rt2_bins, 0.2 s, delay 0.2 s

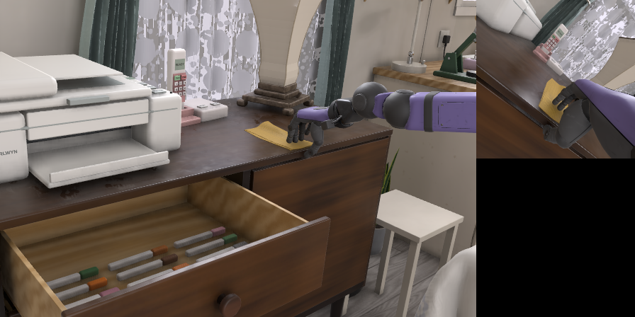R 500 72 735, 35 -6 -94, 94 0 35, 43, tips 15 20 122, 21 80 123, 4 76 123, -13 74 120, -28 76 108. Base. Camera -305 961 1123, 71 -61 -34, -63 -77 7

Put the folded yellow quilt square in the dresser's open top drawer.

0 125 129 128 129 116 127 190 128 128 128 128 125 128 128 127 128 128 126 128 128 126 128 128 128 128
